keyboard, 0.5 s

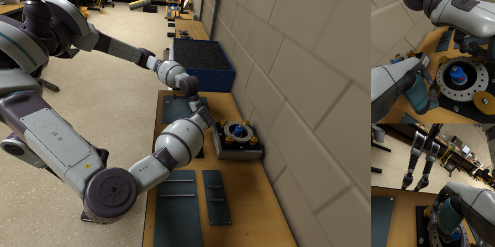R -2 703 614, 0 100 1, -88 0 48, 6, tips 24 39 134, 27 77 135, 9 55 93. L 117 703 742, -2 100 0, -67 -1 75, 6, tips 24 -39 134, 26 -77 136, 9 -54 93. Base. Camera 1554, 6 66 75, 100 -8 0

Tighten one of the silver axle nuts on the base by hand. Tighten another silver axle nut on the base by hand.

R> r1 q7 L> w1 q7
